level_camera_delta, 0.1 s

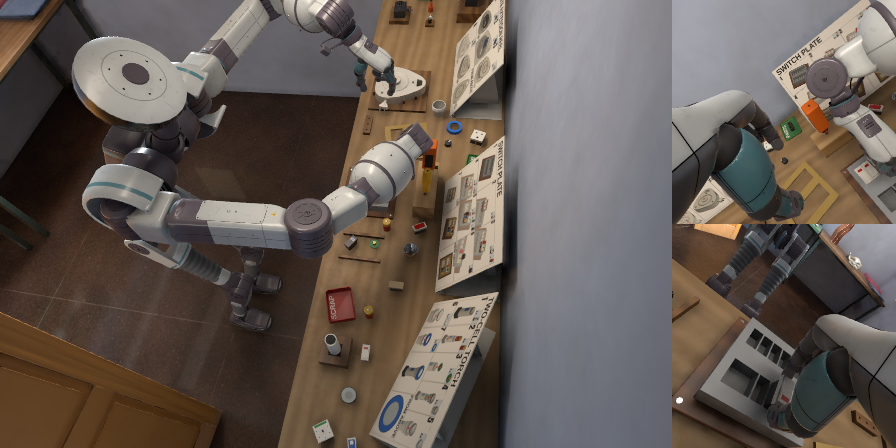R -8 1255 920, 3 99 14, -98 0 22, 23, tips 23 28 153, 22 87 154, 9 56 79. L 2 989 1068, 0 100 0, -94 0 33, 41, tips 21 -16 153, 21 -100 154, 9 -54 93. Base. Camera 1335, -11 85 51, 99 13 0

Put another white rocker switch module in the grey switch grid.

R500507499500500500485t503524494i503480495m500500500 L500500500500500500501t500500500i500499500m500500500 B500500500
